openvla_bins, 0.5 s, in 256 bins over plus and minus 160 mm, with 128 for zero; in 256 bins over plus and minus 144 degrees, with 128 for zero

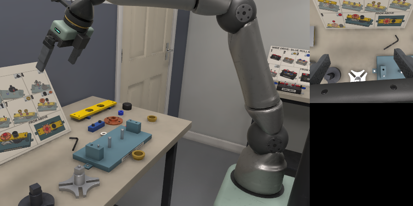R -263 -111 739, -53 71 47, 40 -28 87, 110. Camera 1360, 8 -94 -33

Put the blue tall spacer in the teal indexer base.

132 129 147 127 128 127 243
